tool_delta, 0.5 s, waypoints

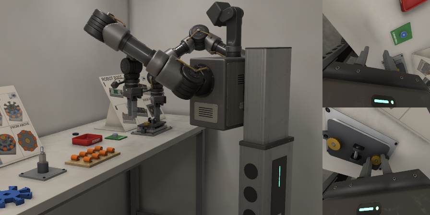R -24 375 2046, 0 100 0, -18 0 98, 26. L -128 305 1778, 0 100 0, -39 0 92, 42. Base. Camera 430, 0 15 99, 100 1 0

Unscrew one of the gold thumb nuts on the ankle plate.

R500500500500500376474 L500501500500500594500 B500500500
